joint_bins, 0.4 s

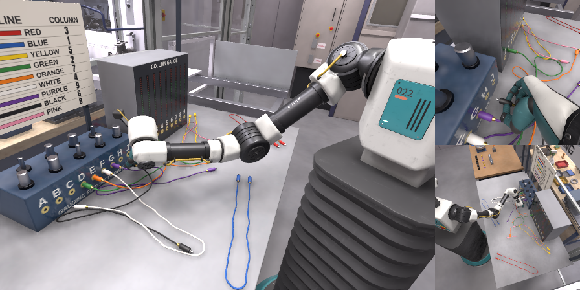R joints 36 21 61 -18 -99 145, 510 -538 35, 44 -29 -85, -82 -53 -24, 2, tips 17 34 106, 19 56 108, 7 45 62, -10 43 56, -22 42 51. Torso joints 370. Base. Camera 681 166 515, -52 -71 -48, -83 55 8

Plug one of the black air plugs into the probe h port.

140 130 108 127 138 126 0 128 128 128 128 128 128 128 128 128 128 128 128 128 128 128 128 128 128 128
